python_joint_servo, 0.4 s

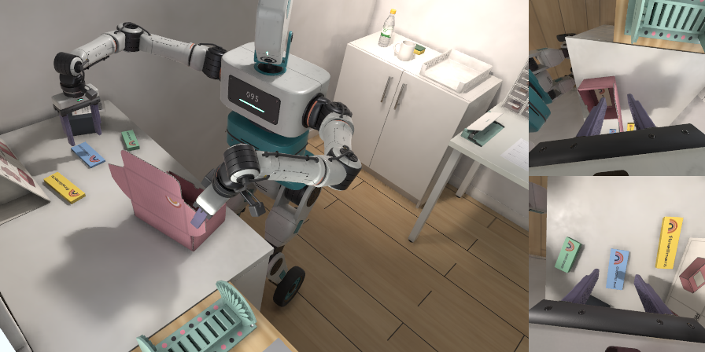R joints 107 63 -101 84 -83 96 -63, 488 -419 90, 0 0 -100, 100 -10 0, 83. L joints 103 33 -76 57 112 -104 -52, 559 191 220, -5 -42 -91, 99 9 -9, 50. Torso joints 318. Base. Camera 1056 665 973, -63 -40 -67, -61 79 10
right.servo_j([1.874, 1.097, -1.755, 1.472, -1.444, 1.672, -1.105])
right.gripper.move(0.083)
left.servo_j([1.797, 0.581, -1.334, 0.994, 1.958, -1.811, -0.899])
left.gripper.move(0.050)
torso.move(0.318)
base.move(0.000, 0.000, 0.000)

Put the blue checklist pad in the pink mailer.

right.servo_j([1.804, 1.116, -1.769, 1.484, -1.473, 1.593, -1.113])
